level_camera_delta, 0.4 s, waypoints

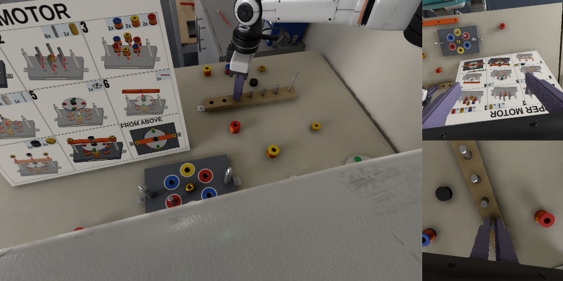R 86 463 442, 0 100 0, -29 0 -96, 10. L -262 32 207, 0 100 0, -97 0 -24, 128. Base. Head -14 60. Camera 508, 0 87 50, 100 0 0

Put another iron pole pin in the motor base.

R497474494500500500490 L500500500
